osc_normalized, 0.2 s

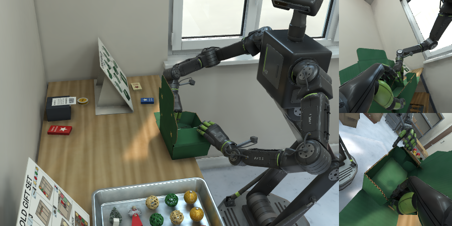R 478 -138 845, 13 0 -99, -6 100 -1, 0, tips 16 39 123, 21 51 125, 4 50 125, -12 47 120, -27 50 108. L 363 60 895, 11 -81 -58, -43 49 -76, 63, tips 15 -8 125, 21 -86 126, 4 -85 125, -13 -86 122, -27 -88 109. Base. Camera 806 1357 1791, -17 -85 -51, -98 19 2

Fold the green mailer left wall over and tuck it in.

[0.000, 0.000, 0.000, 0.000, 0.000, 0.000, 1.00, 0.000, 0.000, 0.000, 0.000, 0.000, 0.000, 0.000, 0.000, 0.000, 0.000, 0.000, 0.000, 0.000, 0.000, 0.000, 0.010, -0.019, 0.004, 0.000, 0.000, 0.000, -0.30, 0.000, 0.000, 0.000, 0.000, 0.000, 0.000, 0.000, 0.000, 0.000, 0.000, 0.000, 0.000, 0.000, 0.000, 0.000, 0.000, 0.000, 0.000]
